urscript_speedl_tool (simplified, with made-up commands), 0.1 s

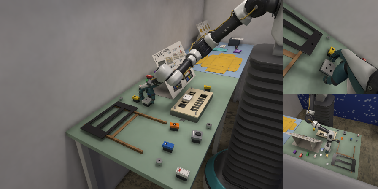R 11 563 953, 0 100 0, -77 0 64, 63, tips 15 8 124, 24 85 126, 6 86 125, -10 40 66, -21 39 60. Base. Camera 599, -2 48 87, 100 4 0

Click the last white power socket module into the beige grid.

speedl(in_tool([0.000, 0.000, 0.000, 0.00, 0.00, 0.00]), a=5)
rq_move(108)
set_thumb([-0.001, 0.069, 0.000])
set_index([-0.001, -0.049, 0.001])
set_middle([0.000, -0.052, 0.000])
set_ring([0.000, 0.000, 0.000])
set_little([0.000, 0.000, 0.000])
set_base([0.000, 0.000, 0.00])
